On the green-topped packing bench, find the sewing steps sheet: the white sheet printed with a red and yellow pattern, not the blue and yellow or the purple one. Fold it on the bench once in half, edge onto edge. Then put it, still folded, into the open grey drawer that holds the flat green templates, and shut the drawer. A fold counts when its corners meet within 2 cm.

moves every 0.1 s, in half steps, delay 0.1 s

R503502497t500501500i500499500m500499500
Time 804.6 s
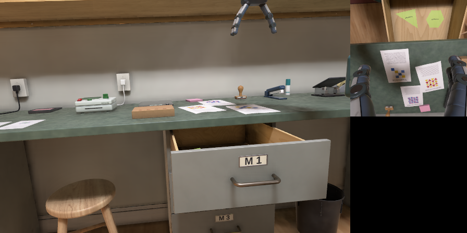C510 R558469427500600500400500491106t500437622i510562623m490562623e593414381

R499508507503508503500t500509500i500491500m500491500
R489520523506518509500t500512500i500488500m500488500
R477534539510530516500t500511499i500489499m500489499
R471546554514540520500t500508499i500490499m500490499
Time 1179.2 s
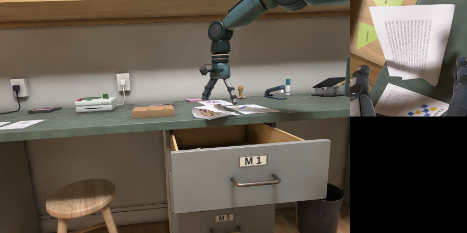C510 R534524444497600503439496579106t500436622i510571619m490571619e577451406

R507514504511500509500
R508518506513500510500
R507520504511500509500
R504522501510500507500
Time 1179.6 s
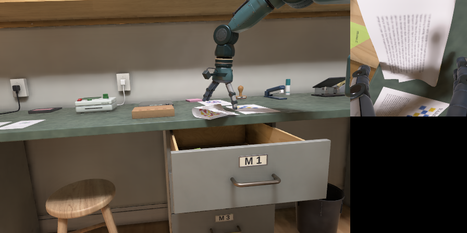C510 R535527445491599511439486578106t500436622i510571619m490571619e580450405

R504524499507500507500
R503522500504500504500
R500518503499500499500
R496514504492500494500
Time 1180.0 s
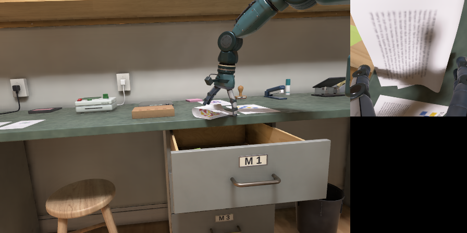C510 R535532446488598515440481577106t500436622i510571619m490571619e582451404

R497512506487500490500
R499510504487500490500
R497508503489500491500
R500506500493500493500
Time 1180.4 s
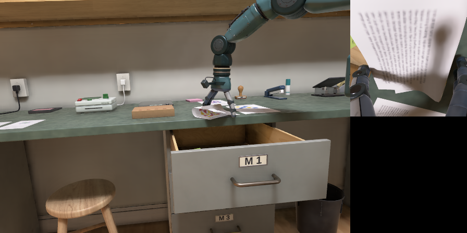C510 R534534447496600505439494579106t500436622i510571619m490571619e576457408

R501502499497500497500
hold
hold
hold
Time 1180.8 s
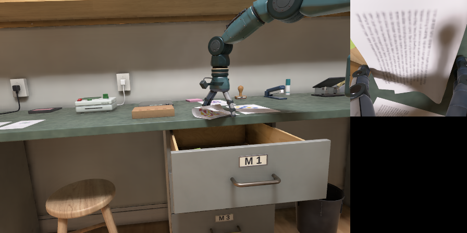C510 R534535447497600503439495579106t500436622i510571619m490571619e575458408

hold
Ri500490504m500490504
Ri500491503m500492503
Ri500492503m500492503
Ri500493501m500493501
Ri500494501m500494501
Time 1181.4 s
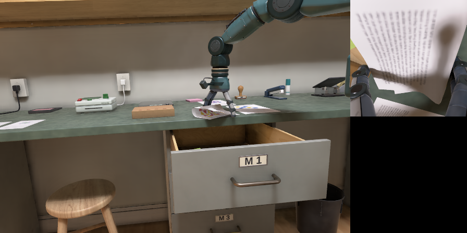C510 R534535447497600503439495579106t500436622i510562622m490563622e575458408

hold
hold
Rm500499500
hold
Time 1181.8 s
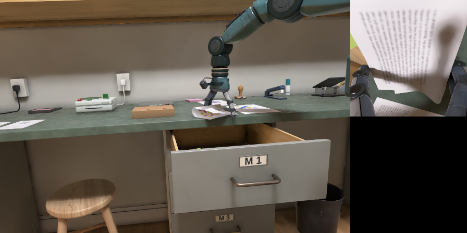C510 R534535447497600503439495579106t500436622i510557623m490557623e575458408

hold
Ri500490501m500490501
hold
Ri500490500m500490500
Ri500492499m500492499
Ri500494499m500494499
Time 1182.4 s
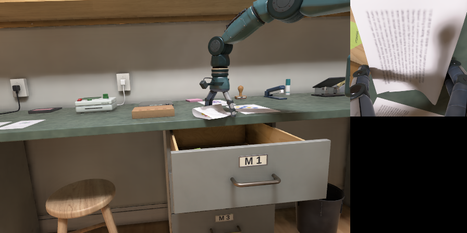C510 R534535447497600503439495579097t500436622i510548624m490548624e575458408

hold
hold
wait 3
R501502499500506500500
R501500499500512500500
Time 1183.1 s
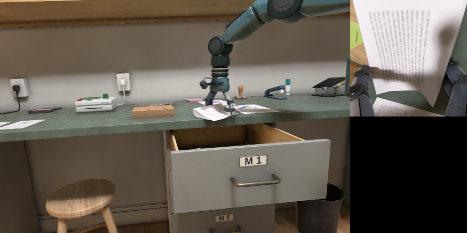C510 R534535447497600503439495579092t500436622i510542623m490542623e575458408

R500500497501518501500
R501500499501522501500
R501500499500524500500
R501500499500524500500
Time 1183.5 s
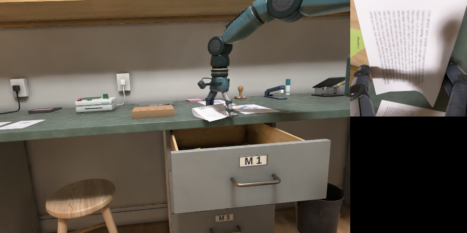C510 R534535447497600504451495587092t500436622i510542623m490542623e575458408

R501500499500524500500
R501500496500524500500
R501500496500526500500
R501500496501526501500
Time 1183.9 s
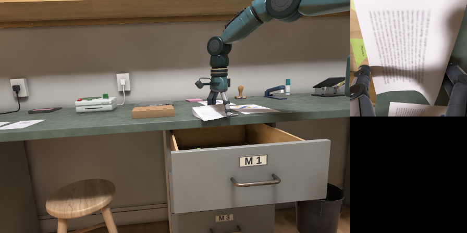C510 R534535447498600504469495595092t500436622i510542623m490542623e574457408

R503500494500524500500
R501500493500522500500e500502497
R500502494500518500500
R504502496500514500500
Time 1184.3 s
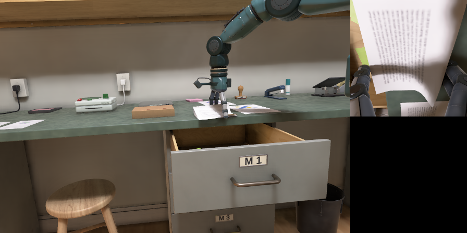C510 R533534446499600505485495599092t500436622i510542623m490542623e574457407

R503500497
hold
hold
Ri500509500m500509500
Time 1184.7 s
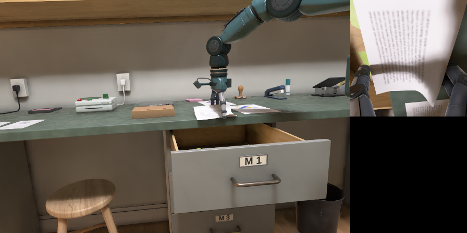C510 R534535446499600505491495599092t500436622i510542623m490542623e574457407

Ri500507501m500507501
Ri500510500m500510500
Ri500509499m500509499
Ri500509499m500509499
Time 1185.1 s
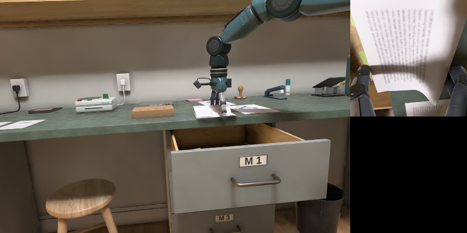C510 R534535446499600505491495599102t500436622i510552623m490552623e574457407

Ri500508499m500508499
Ri500507499m500507499
Ri500507499m500507499
Ri500507498m500507498
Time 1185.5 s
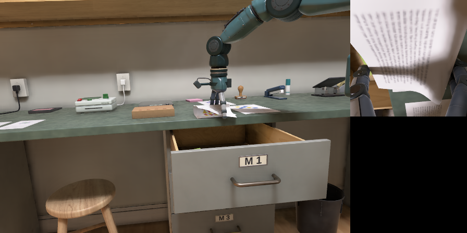C510 R534535446499600505491495599106t500436622i510561622m490561622e574457407

Ri500507498m500507498
Ri500507497m500507497
hold
R503500497503502500500i500503499
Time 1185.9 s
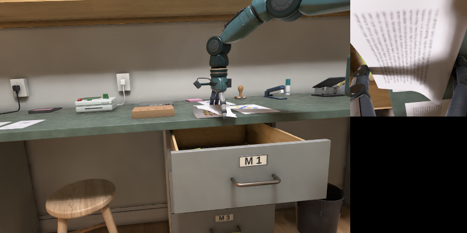C510 R534535446499600505491495599106t500436622i510569620m490569620e574457407

R503496494508502500500
R503490492513500501500m500501500
R506486486520500503500
R507484484527500502500
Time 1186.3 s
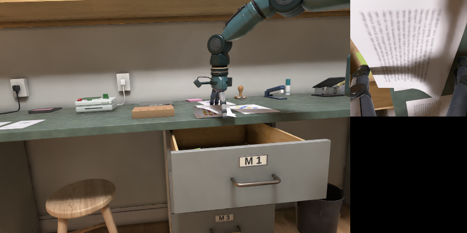C510 R534533445499599512492488599106t500436622i510572619m490572619e575455405

R510486482530500502500
R513490482528500503500
R517494480528500503500
R521500479528500503500
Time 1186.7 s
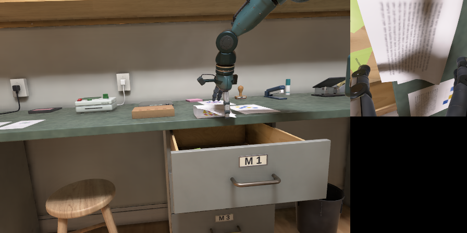C510 R536530442497594534492466594106t500436622i510572619m490572619e579447398

R523508477525500503500
R523516480521500502500
R518526485513500501500
R517532489
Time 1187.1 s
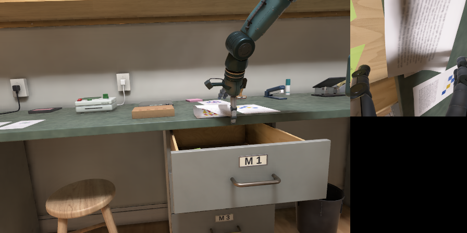C510 R540532438496587550492450586106t500436622i510572619m490572619e583447391

R514530492503500500500
R511522494
hold
R503504497
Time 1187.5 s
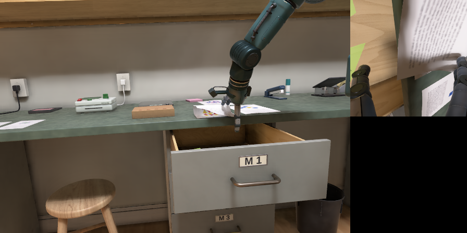C510 R543538437495586551492448585106t500436622i510572619m490572619e584451390

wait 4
R503500500
hold
hold
hold
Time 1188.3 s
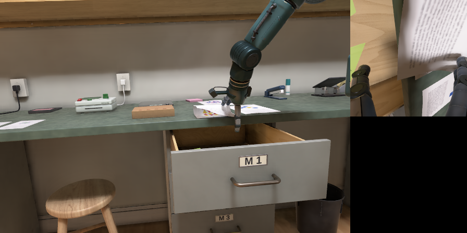C510 R543538437496586551492449585106t500437622i510572619m490572619e584451390

Rt500502500
Rt500500499
Rt500515505
Rt500522506
Rt500521506
Rt500514503
Rt500508501
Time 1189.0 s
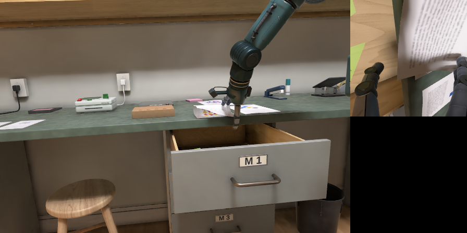C510 R543538437495586551492449585100t500457628i510572619m490572619e584451390

Rt500505500
Rt500504499
Rt500504499
Rt500505499
Rt500506499
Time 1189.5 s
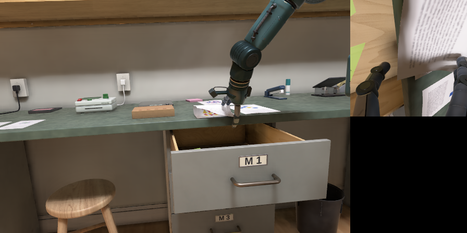C510 R543538437495586551492449585092t500466628i510572619m490572619e584451390

Rt500490497
Rt500492497
Rt500508498
Rt500515499
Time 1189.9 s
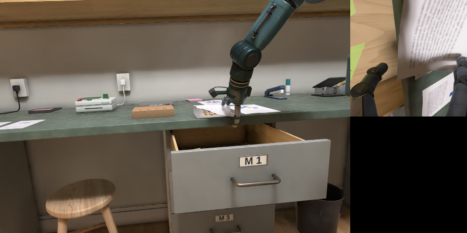C510 R543538437495586551492449585094t500463625i510572619m490572619e584451390

Rt500516498
Rt500511497
Rt500508497
Rt500506497
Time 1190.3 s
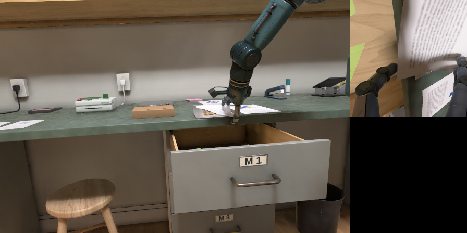C510 R543538437495586551492449585078t500479623i510572619m490572619e584451390

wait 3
Rt500499500
Rt500499501
R501500499
R500496500497500500500
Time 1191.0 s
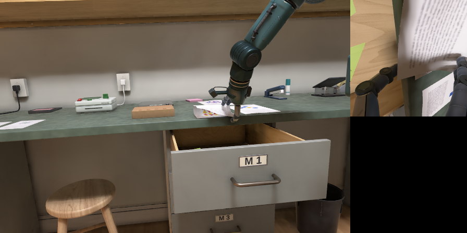C510 R543538437495586551492449585074t500483621i510572619m490572619e584451390

R499492501494500500500t500499500
R499486501494500500500
R496482501492500500500
R499482504490500499500
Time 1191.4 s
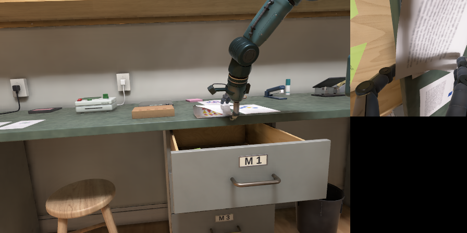C510 R542535437496588548492452587075t500482621i510572619m490572619e583449391

R499484504489500500500
R499490510489500500500t500501500
R500498517492500500500
R500502517493500499500
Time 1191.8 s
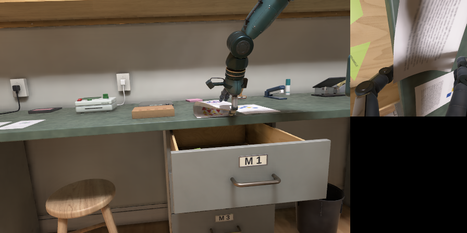C510 R541532439496592540492460591075t500482621i510572619m490572619e583445394

R500504517493500499500
R501504518494500500500
R501502518496500501500
R500502514497500500500
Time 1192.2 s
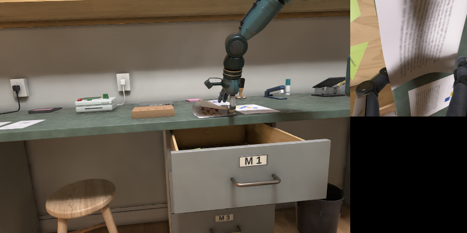C510 R541533444497593535492465593074t500483621i510572619m490572619e582446398

R501502510
hold
hold
hold
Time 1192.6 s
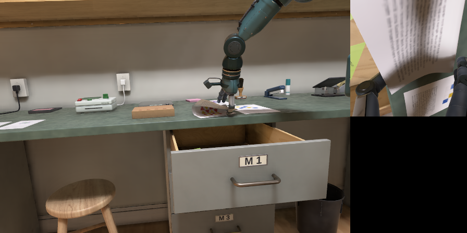C510 R541533446497594534492465593074t500483621i510572619m490572619e581447399

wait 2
R500500503497498500500
R500500508497496500500
R500500514499492501500
R500500517497490500500
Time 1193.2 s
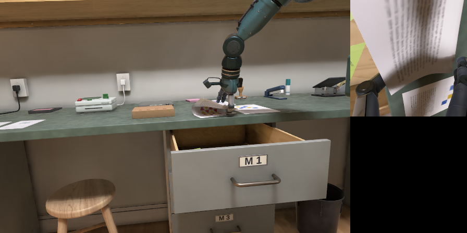C510 R541533447496594533490467594074t500483621i510572619m490572619e581447400

R499502518494488497500
R497502517492488497500
R499502516487490499500
R499502513484492499500
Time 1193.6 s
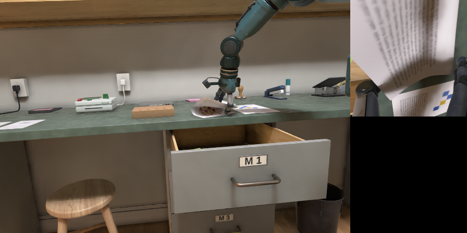C510 R540533451495596529482471594074t500483621i510572619m490572619e581449404

R499502507483494497500
R500502503482496496500
R500504503482496496500
R500504503482496496500
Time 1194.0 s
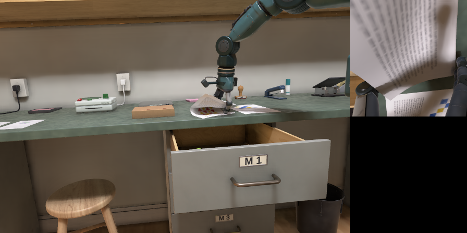C510 R539534453496599515477484596075t500483621i510572619m490572619e579453408

R501502501486498497500
R503502500492498497500
R503502497496500499500
R501500499
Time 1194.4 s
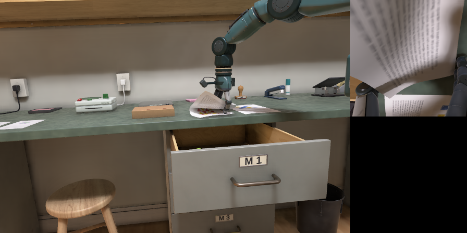C510 R539534453499600504474496596075t500483621i510572619m490572619e577458411

R501500499500500500500
hold
Ri500496502m500495502
Ri500491504m500490504
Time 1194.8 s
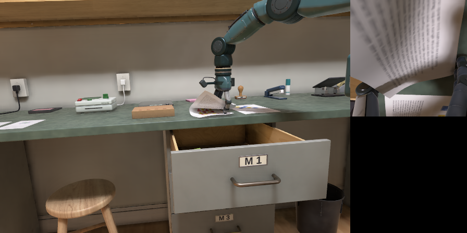C510 R539534453499600503474496597074t500483621i510572619m490572619e576458411

Rm500490504
Ri500492502m500492502
Ri500495501m500496501
hold
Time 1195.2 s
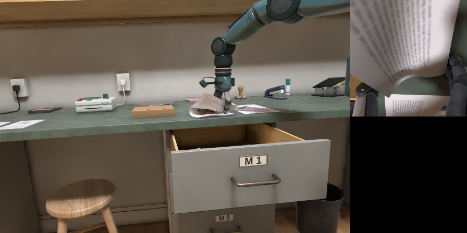C510 R539534453499600503474496597064t500483621i510562623m490561623e576458411

Rt500499500
hold
Rt500498501
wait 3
Ri500492501m500492501
Rm500491501
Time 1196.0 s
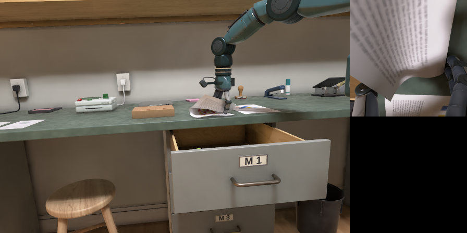C510 R539534453499600503474496597065t500481622i510560623m490560623e576458411

Ri500492501m500491501
Ri500492500m500492500
Ri500492500m500492500
Ri500493499m500493499
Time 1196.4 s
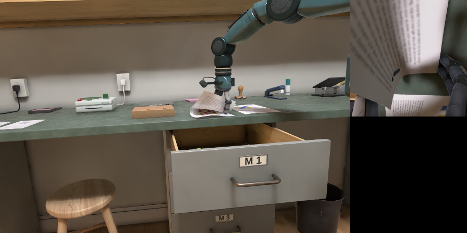C510 R539534453499600503474496597054t500481623i510550624m490549624e576458411

Ri500495499
hold
hold
hold
